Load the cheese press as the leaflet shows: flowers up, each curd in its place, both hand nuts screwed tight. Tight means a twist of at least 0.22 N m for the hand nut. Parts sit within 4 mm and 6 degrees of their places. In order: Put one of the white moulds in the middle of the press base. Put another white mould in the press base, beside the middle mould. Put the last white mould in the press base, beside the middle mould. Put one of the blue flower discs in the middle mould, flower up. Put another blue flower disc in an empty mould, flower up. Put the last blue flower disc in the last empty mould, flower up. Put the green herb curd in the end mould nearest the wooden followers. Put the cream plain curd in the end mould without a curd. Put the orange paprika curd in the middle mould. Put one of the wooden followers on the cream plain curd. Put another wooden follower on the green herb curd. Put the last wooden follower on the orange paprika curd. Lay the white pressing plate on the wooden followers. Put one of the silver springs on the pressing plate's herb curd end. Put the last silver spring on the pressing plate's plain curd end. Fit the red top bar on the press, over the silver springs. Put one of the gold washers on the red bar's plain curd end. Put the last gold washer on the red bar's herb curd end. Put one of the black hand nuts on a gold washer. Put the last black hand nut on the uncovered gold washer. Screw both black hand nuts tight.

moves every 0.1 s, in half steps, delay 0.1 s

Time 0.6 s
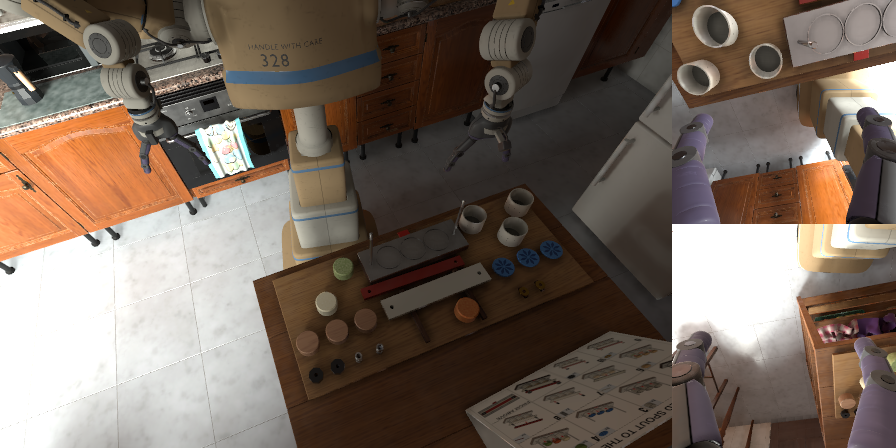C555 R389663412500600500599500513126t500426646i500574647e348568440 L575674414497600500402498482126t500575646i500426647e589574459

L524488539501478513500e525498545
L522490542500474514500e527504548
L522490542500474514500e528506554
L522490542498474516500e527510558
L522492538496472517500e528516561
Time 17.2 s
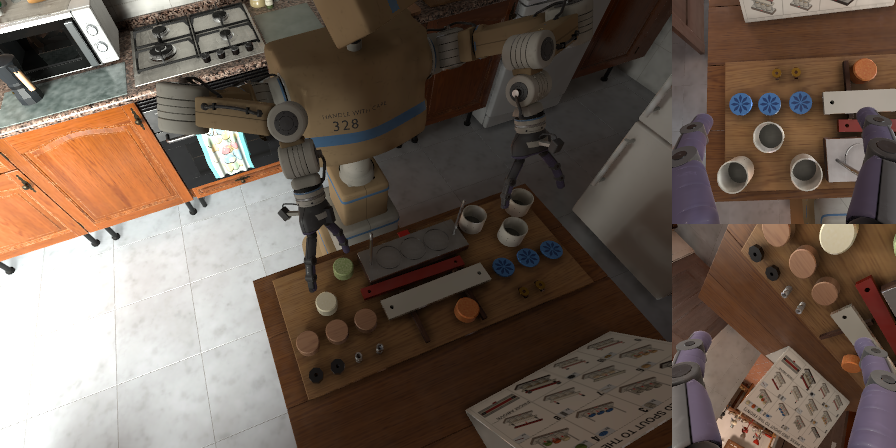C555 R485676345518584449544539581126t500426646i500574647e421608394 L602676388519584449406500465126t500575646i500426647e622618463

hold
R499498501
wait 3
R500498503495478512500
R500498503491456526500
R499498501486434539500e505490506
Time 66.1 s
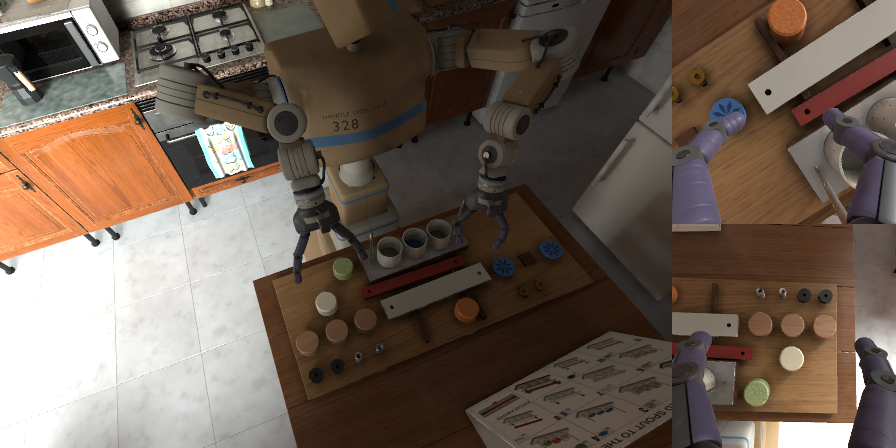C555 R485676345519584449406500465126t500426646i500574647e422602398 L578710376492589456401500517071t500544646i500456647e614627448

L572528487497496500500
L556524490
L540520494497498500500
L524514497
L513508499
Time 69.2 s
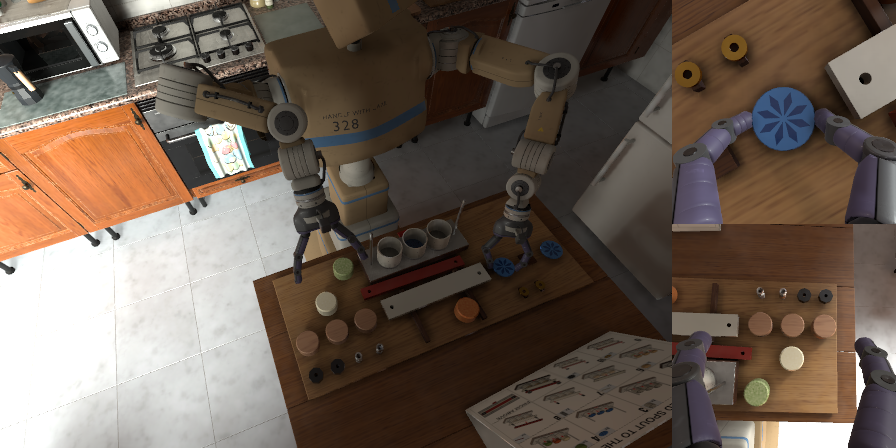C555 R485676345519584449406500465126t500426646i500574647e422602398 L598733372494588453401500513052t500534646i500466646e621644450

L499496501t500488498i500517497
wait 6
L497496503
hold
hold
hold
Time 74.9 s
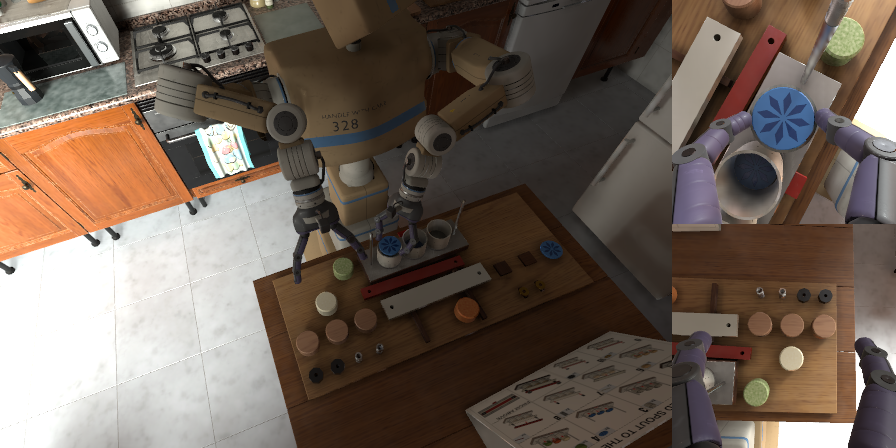C555 R484676345519584449406500465126t500426646i500574647e422602398 L521714381470588464423500563060t500538646i500462647e586630432

Lt500504500
hold
hold
L501488501
L503480503
L515474505501496499500
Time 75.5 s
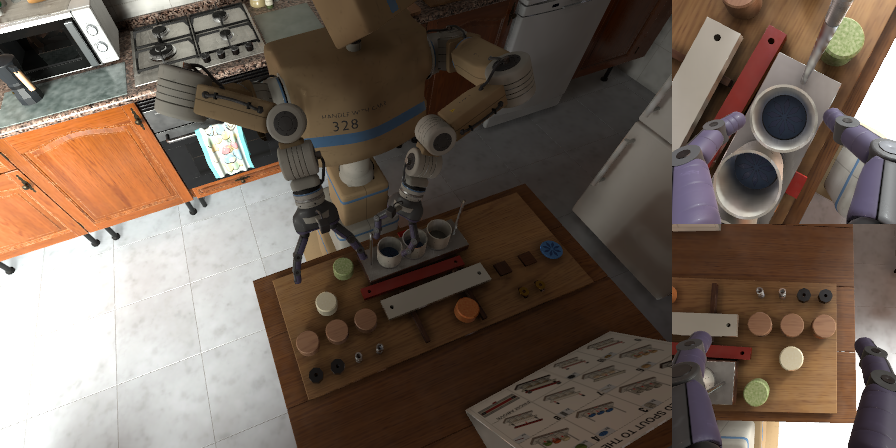C555 R484676345519584450406500465126t500426646i500574647e422602398 L521713380470588464423500563071t500544646i500457647e586630432

L531474507501492499500
L553472509501484499500
L574474511503478497500
L590480511506472497500
L596486511507468496500
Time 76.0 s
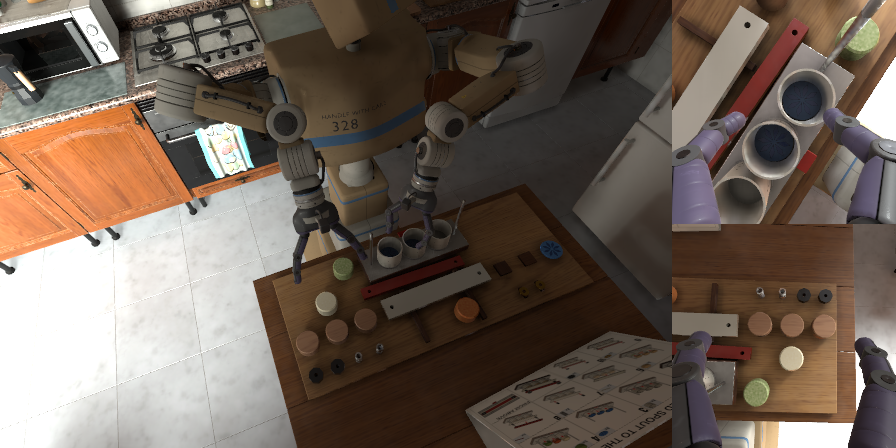C555 R484676345519584450406500465126t500426646i500574647e422602398 L535706382476589462415500553071t500544646i500457647e596624438

L594490510507464496500
L590492508507462496500
L586496506507464496500e526490520
L583498506507464496500
L583500506507464496500
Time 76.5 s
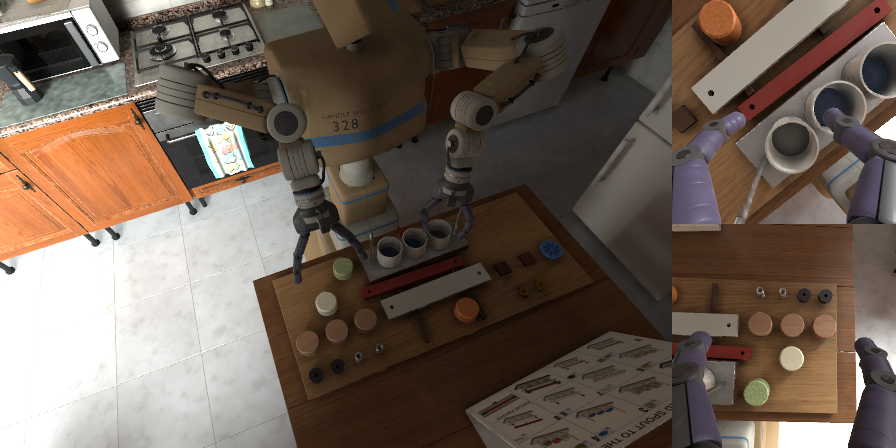C555 R485676345519584450406500465126t500426646i500574647e422602398 L559705383491592462403499522071t500544646i500457647e605621444

L582500507507464499500
L580502506507464499500
L582504505507464499500
L583506503507462499500
L585508502507462499500
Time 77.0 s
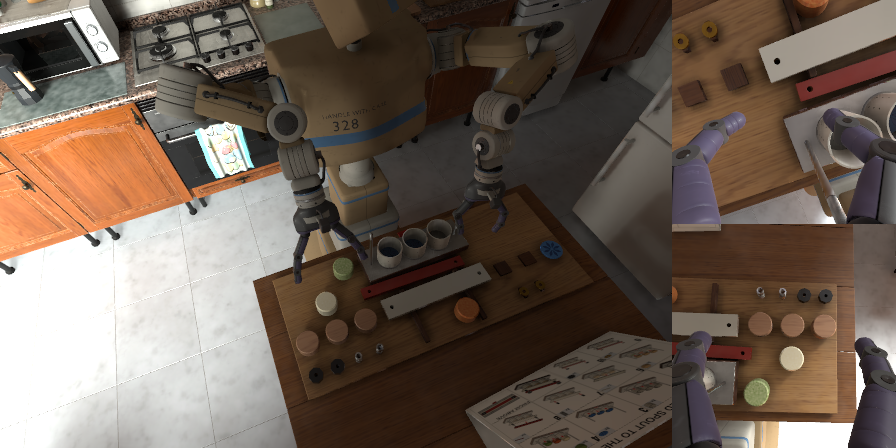C555 R485676345519584449406500465126t500426646i500574647e422602398 L581706384503595468401500489071t500544646i500457647e611622448

L588510502508464500500
L589512504507464502500
L593514502506464500500
L598516501504464502500
L596518500504468502500
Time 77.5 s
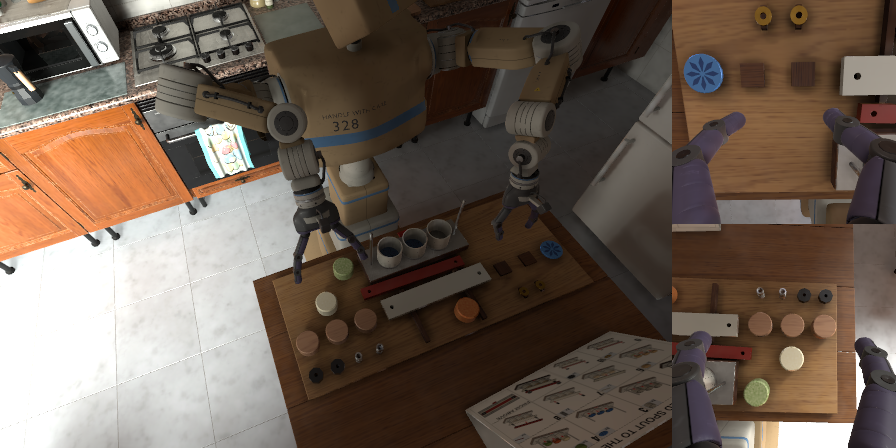C555 R485676345519584449406500465126t500426646i500574647e422602398 L606710384511597477410500457071t500544646i500457647e616627450

L592520501504472502500
L581520500504476502500
L569518500503482500500
L554516500501488499500
L540512499500492500500
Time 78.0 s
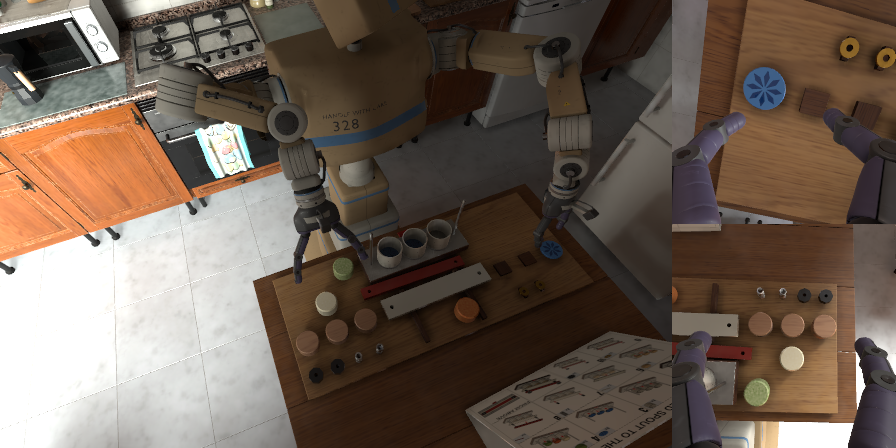C555 R485676345519584449406500465126t500426646i500574647e422602398 L628716384513598484421500438071t500544646i500457647e616633448

L527510500500494500500
L515506502499496499500
hold
hold
hold
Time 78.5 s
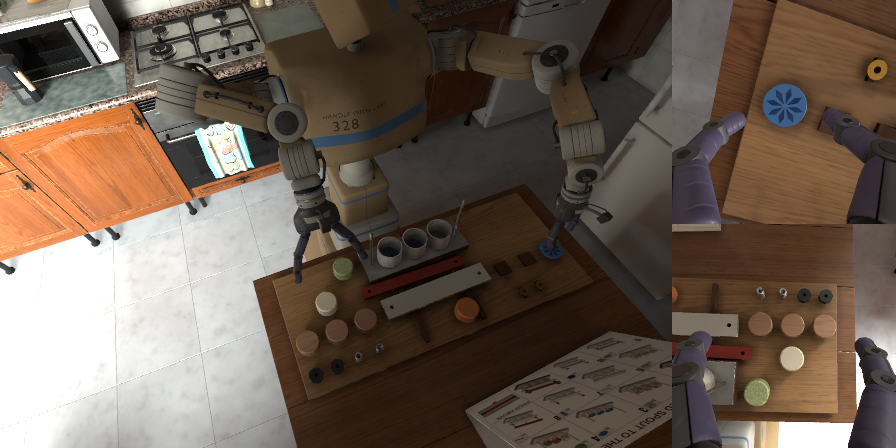C555 R485676345519584449406500465126t500426646i500574647e422602398 L633718384514598484424500435071t500544646i500457647e616635447

hold
L497498503
L494498503
hold
hold
hold
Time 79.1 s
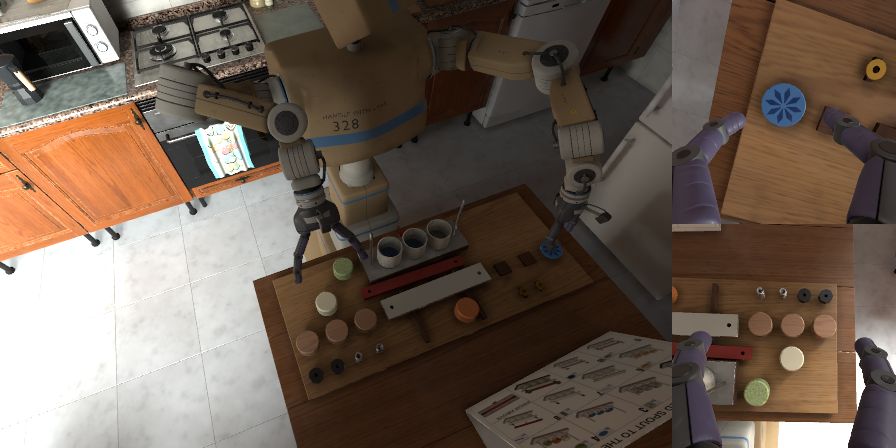C555 R485676345519584449406500465126t500426646i500574647e422602398 L633719384514598484424500435071t500544646i500457647e616635447

L498504504
L498514504
L498530504
L500540503
L500542503
L498538504
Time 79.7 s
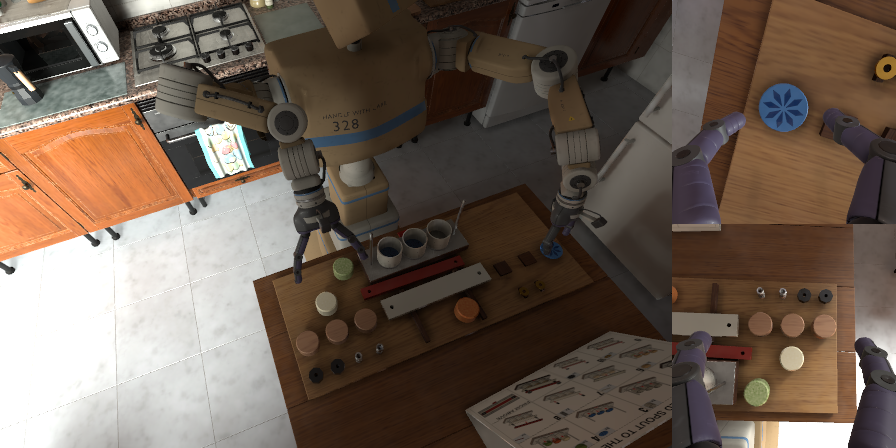C555 R485676345519584449406500465126t500426646i500574647e422602398 L633725384514598484424500435071t500544646i500457647e617638447

L498528504
L498520504
L499512501
L497508503
hold
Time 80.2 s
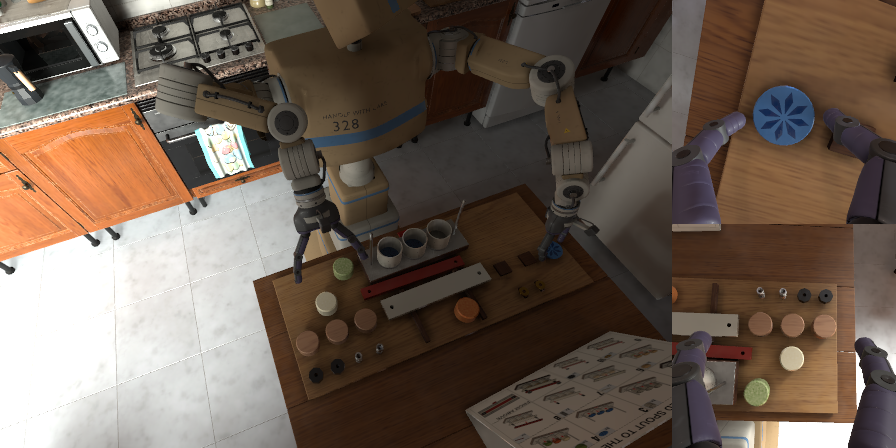C555 R485676345519584449406500465126t500426646i500574647e422602398 L633733384514598484424500435071t500544646i500457647e617643446

hold
hold
Lt500494500i500506500
Lt500488500i500512500
Lt500488500i500512500
Lt500499500i500502500
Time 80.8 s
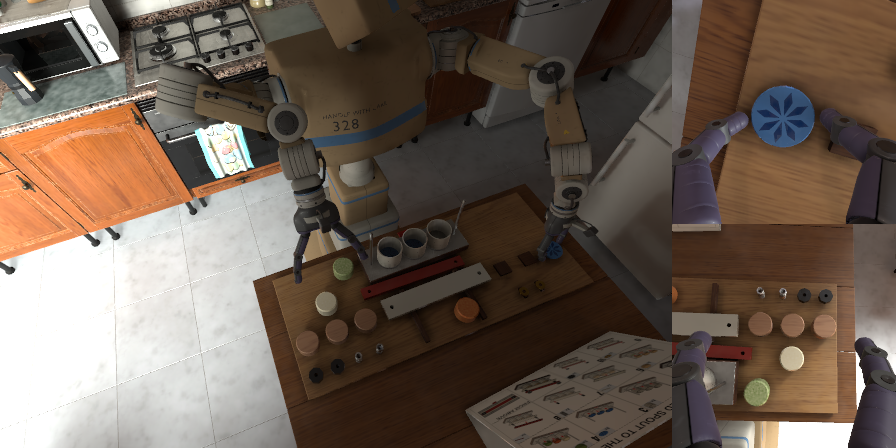C555 R485676345519584449406500465126t500426646i500574647e422602398 L633733384514598484424500435056t500536646i500464647e617643446

Lt500497499i500506499
Lt500492498i500513497
Lt500488497i500517496
Lt500489498
Lt500487498i500517497
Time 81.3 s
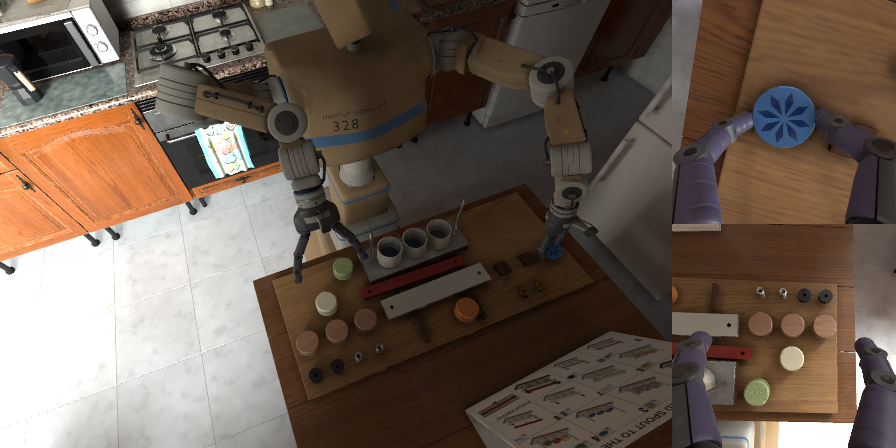C555 R485676345519584449406500465126t500426646i500574647e422602398 L633733384514598484424500435052t500534646i500466646e617643446

Lt500488498
hold
R498498504
R498504510500498500500 L500488503
R498510518501496501500t500502500i500499500 L500476503
R497522532504490502500t500504501i500494502 L496456501500504500500
R497532545507484502500t500504500i500496500 L492440497500508500500
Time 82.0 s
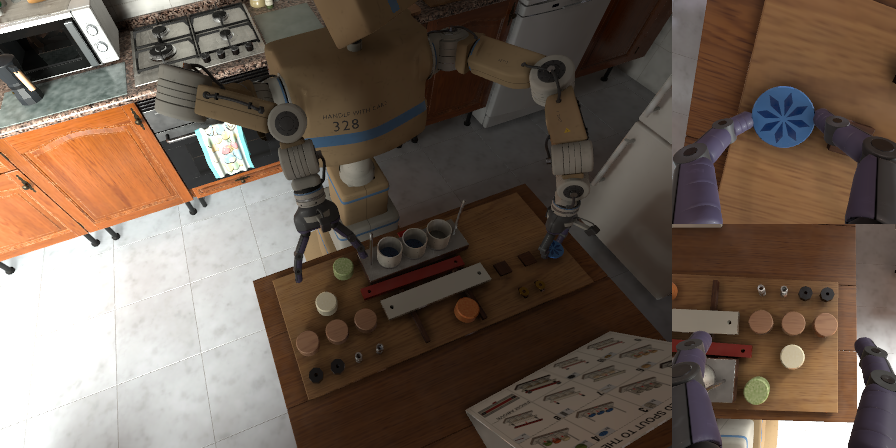C555 R485677346519585450407500464126t500426646i500574647e422603398 L633731384514598484424500435052t500534646i500466646e617642446

R498544555511476503500t500507500i500496500 L480424486500514500500
R499550559514470506500t500503501i500495501 L466416474501520501500
R500552554516468509500t500502499i500498499 L447420462501526501500
R501550550515468511500t500509499i500490499 L433430455500530500500
R503552546515466511500 L423446459500534500500
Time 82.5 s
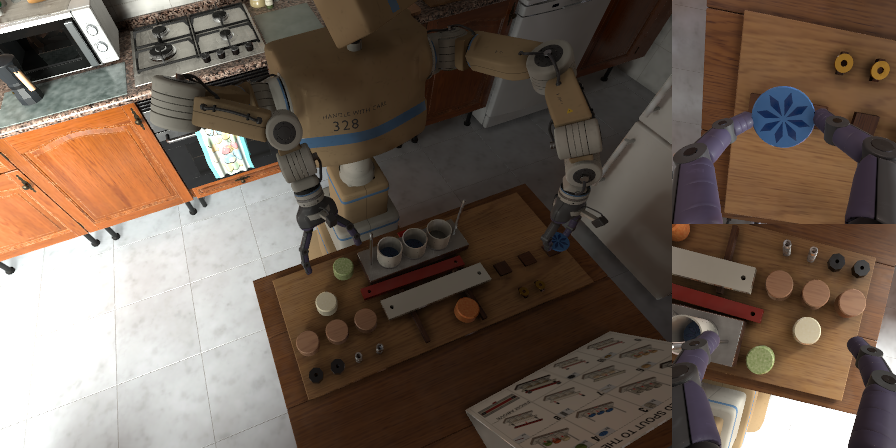C555 R485691361524591465419500442116t500433647i500566648e418608395 L624711377510598482414500450052t500534646i500466646e608630442

R506552543513466512500t500509499i500490499 L416456465500536500500
R508554539512468511500t500506500i500489500 L414470475500536500500
R508556533512468511500t500505500i500488500e531522478 L415478482500538500500
R509554525509472510500t500506500i500489500e534524478 L420488494500538500500
R510552518508478509500t500507500i500495500e530536473 L419492503500538500500
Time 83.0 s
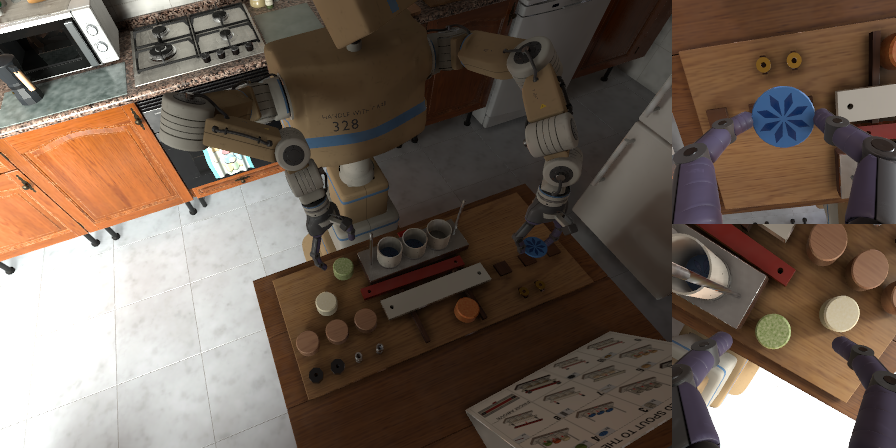C555 R487705370523596482437500422088t500445646i500550647e422612390 L604703368505598480403500478052t500534646i500466646e598626438

R508548512505482506500t500508500i500496500e521544473 L421496511499536501500
R505540506503486506500t500499500e518536478 L422500518500536503500
R503526503501492504500t500500501i500491500 L426504526501536501500
R501514501501496501500t500501500i500499500 L429506531500536500500
R500506503t500505500 L428508540500538503500
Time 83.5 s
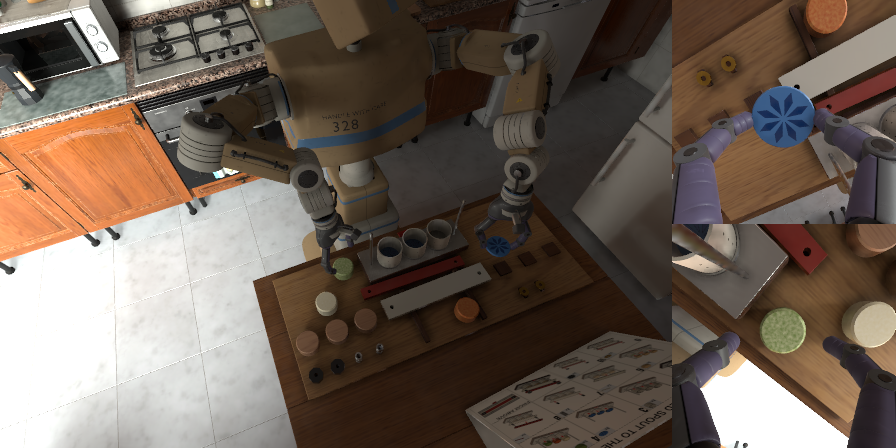C555 R488717373518598489450500413075t500451646i500542647e428621385 L583703371498598480401500512052t500534646i500466646e596622439

Rt500505500 L432512544501536501500
Rt500503500 L436512549501536501500
L438514553501534501500
L446512554501528501500
L453512550501524501500
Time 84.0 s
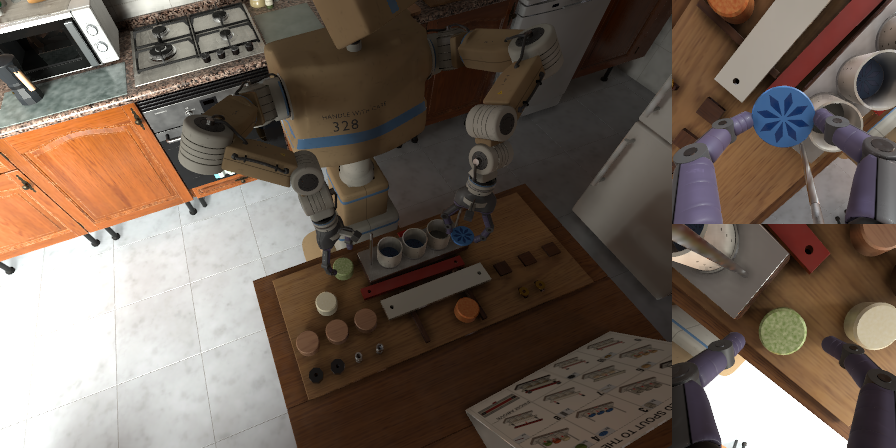C555 R488718373518598490451500413069t500456646i500543647e428621385 L564707383491598482411500546052t500534646i500466646e599621441

L463510546501520501500
L472508538500514500500
L481506527499508501500
L491502516501504501500
L497500508501502501500
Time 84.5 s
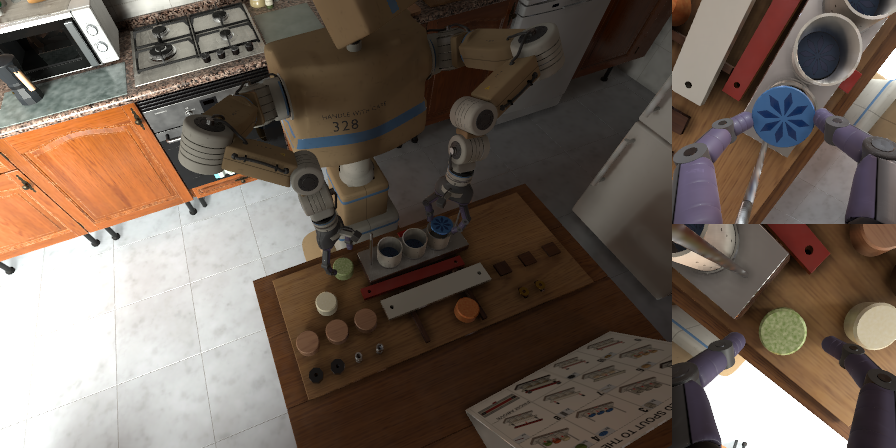C555 R488718373518598490451500413069t500456646i500543647e428621385 L556709392488598482418500557052t500534646i500466646e600621441

hold
hold
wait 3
L503498503
R501496504
hold
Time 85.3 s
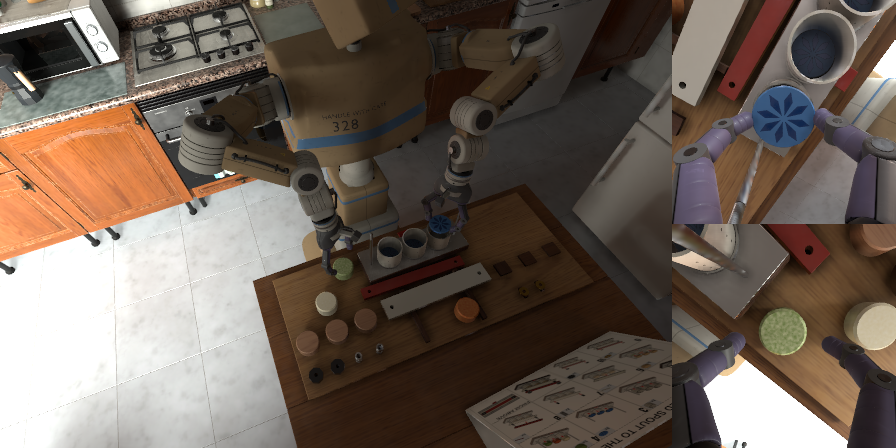C555 R488718373518598490451500413069t500456646i500543647e428621385 L555710393487598483419500558052t500534646i500466646e600621441

hold
hold
R500506503 L501502504
R500518503 L501508504497500500500
R500532503 L501512504
R500542503 L501514504
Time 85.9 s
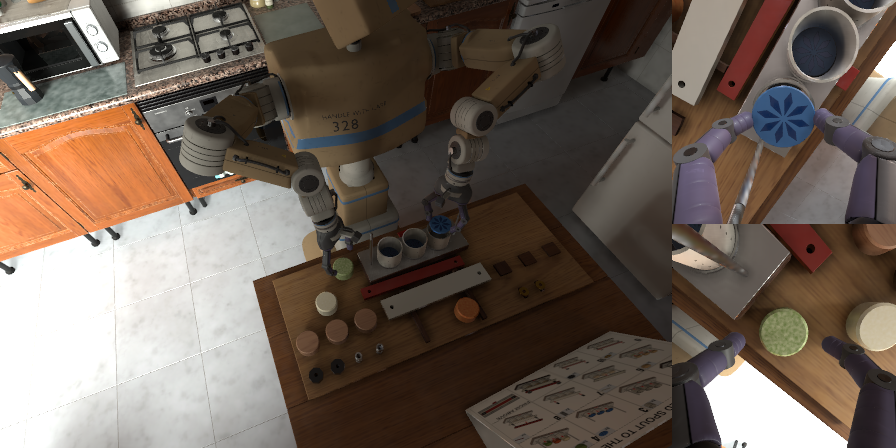C555 R488721373518598490451500413069t500456646i500543647e429624383 L556711393488598482419500558052t500534646i500466646e601622441

R500538503 L500512503
R500530503 L500508503
R500518503e500524492
R500510503e499524493
R500504503e497520494
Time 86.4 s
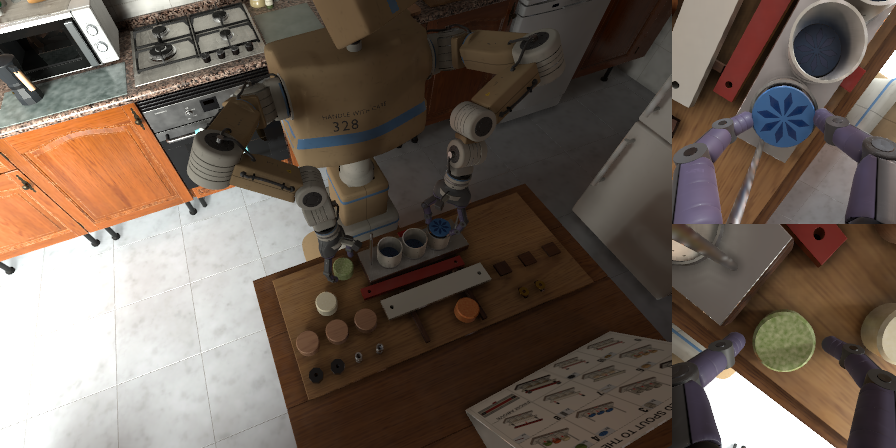C555 R488729373518598490451500413069t500456646i500543647e430629381 L556714393488598482419500558052t500534646i500466646e601623441

Re500510497
hold
Rt500506500i500494500 Lt500491499i500513498
Rt500512500i500488500 Lt500497500i500505500
Rt500512500i500488500 Lt500501500i500499500
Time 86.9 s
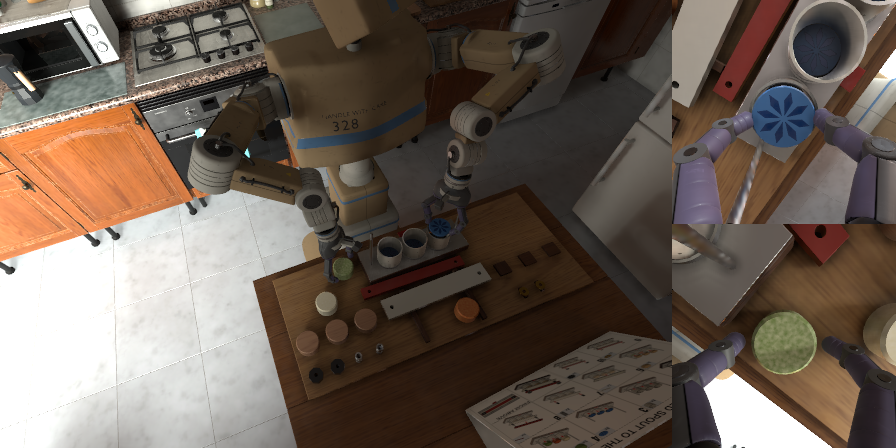C555 R488730373518598490451500413064t500459646i500540647e430631381 L556714393488598482419500558052t500534646i500465647e601623441

Rt500501500i500498500 Lt500503500i500497500
Rt500503499i500494499 Lt500505500i500495500
Rt500508498i500487497 Lt500510500i500491500
Rt500512497i500483496 Lt500507500i500493500
Rt500511498 Li500496500
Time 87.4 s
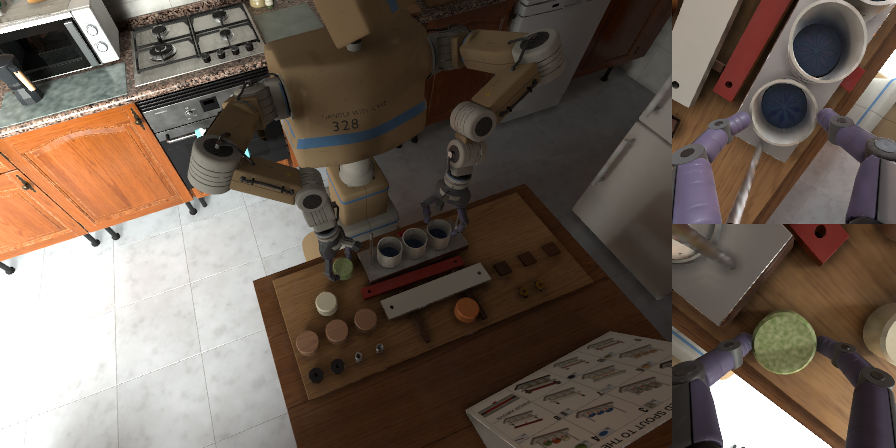C555 R488730373518598490451500413052t500465646i500534646e430631381 L556714393488598482419500558067t500542646i500458647e601623441

Rt500512498i500483497
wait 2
R501488501t500513497i500480495 L500490503
R501476501t500514497i500479495 L501482501
R501456499500498500500 L502474493499498501500
R505438493 L503470479494496503500
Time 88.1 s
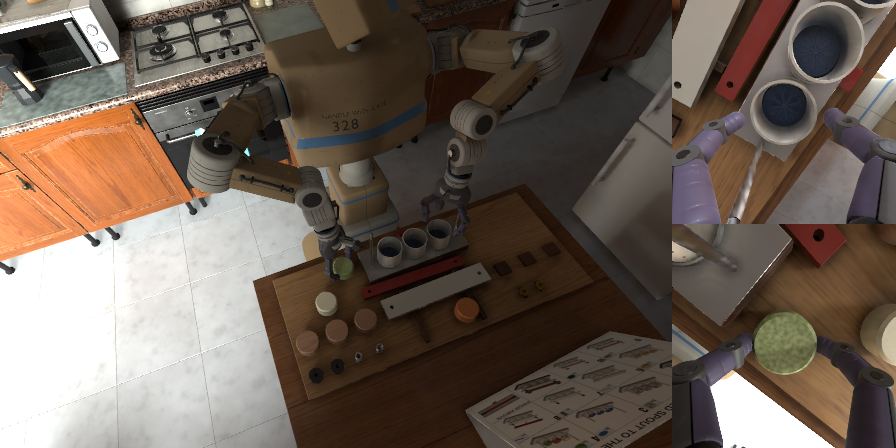C555 R489728373518598490451500413051t500466646i500534646e429630381 L556712393488598482419500558071t500544646i500456647e601622441

R512420481500494500500 L507472456491494505500
R522410470499492501500 L512480436488492508500
R531404459499490501500 L517490417485488510500
R535406455500490500500 L521502409481484512500t500499500i500501500
R541410456500490500500 L524512406477482513500
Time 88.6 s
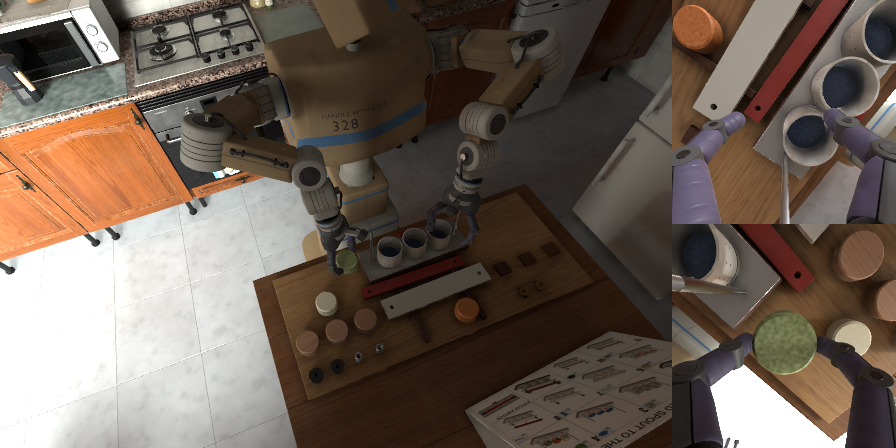C555 R493708366519598490456500410051t500466646i500534646e430619385 L558707379483595474415500553071t500544646i500456647e600623440

R546414459500490500500 L525518408474482513500
R550426466500490500500 L526522412474482510500
R551440476500490500500 L524524419477484507500
R549460491499492501500 L519524432481488506500
R548480508499494501500 L513524443486490505500
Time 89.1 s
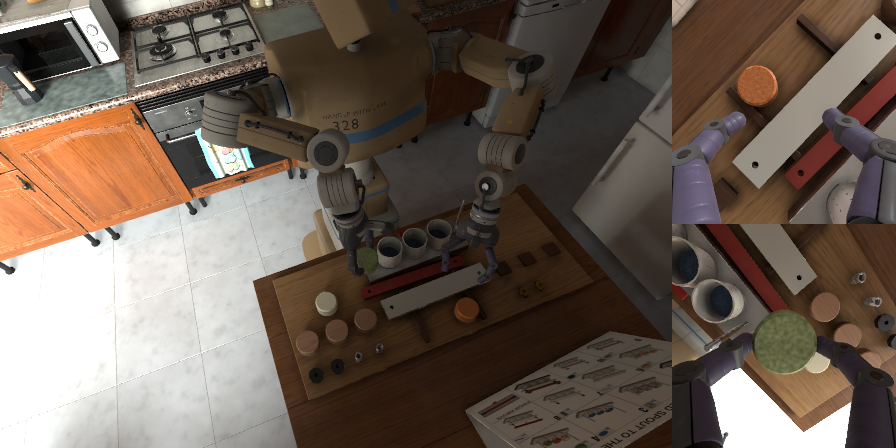C555 R506687356520598493465501406051t500466646i500534646e446610391 L565713352480586452407500538070t500543646i500457647e599637435

R546504531499492499500 L511520455487492504500
R541524549499492499500 L509516468491496502500
R533540564499492499500 L505512479494498503500
R524550569500492500500e512516492 L502506490496498501500
R516550566500492500500 L500502497
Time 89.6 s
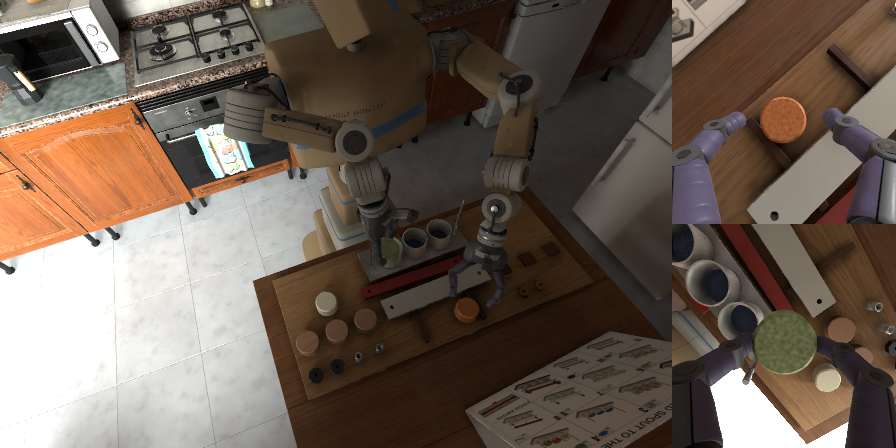C555 R517691364520598494471500404051t500466646i500534646e452612391 L567718342480582446406500534070t500543646i500457647e596643433

R511548560501494499500
R506538546501496499500
R504530534
R502520523500498500500
R499512514
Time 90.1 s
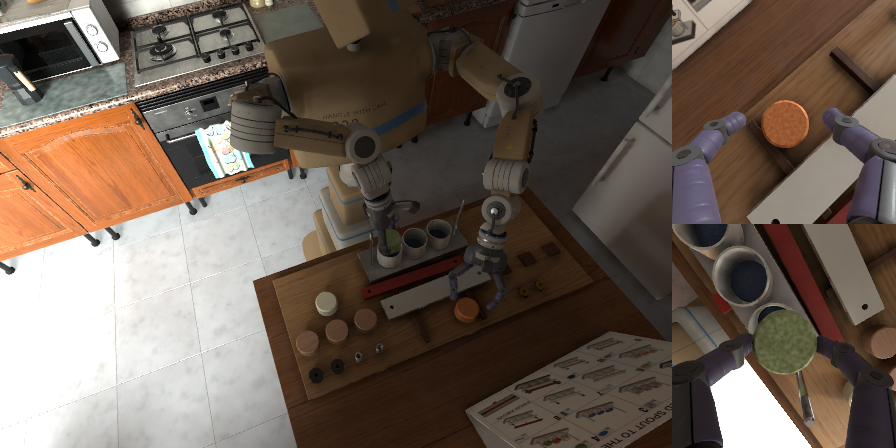C555 R520703378520598495476500403050t500466646i500534646e454616389 L567718341480581445406500533070t500543646i500457647e595644432

hold
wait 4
R497498503 L498496504
hold
hold
hold
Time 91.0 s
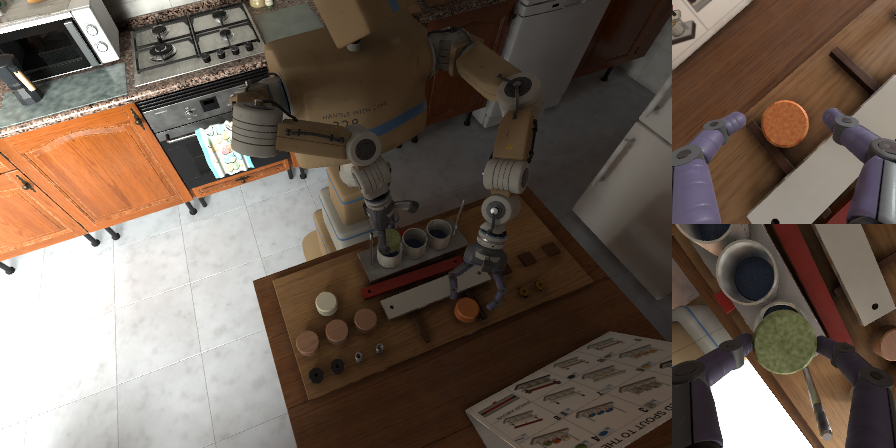C555 R520705379520598495476500403050t500466646i500534646e454617388 L567718342480581445406500533070t500543646i500457647e596643432

R500504503
R500512506
R500516506
R498516504
R500516503
R500514503
